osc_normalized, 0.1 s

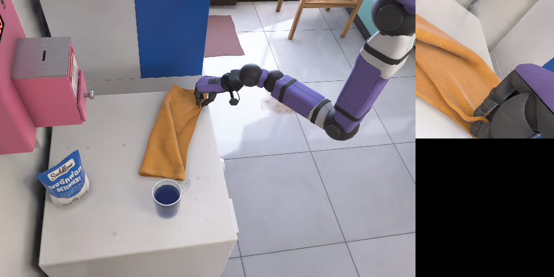R 351 -253 23, 18 -7 -98, 90 -38 19, 0, tips 15 38 124, 21 54 121, 4 50 124, -13 48 119, -28 52 107. Base. Camera 533 587 1009, -15 -56 -81, -99 14 9

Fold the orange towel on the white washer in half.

[0.000, -0.013, 0.042, 0.000, 0.000, 0.000, 1.00, 0.010, 0.071, -0.035, -0.002, -0.026, -0.010, 0.001, -0.022, -0.012, 0.000, 0.000, 0.000, 0.000, 0.000, 0.000, 0.000, 0.000, 0.000]
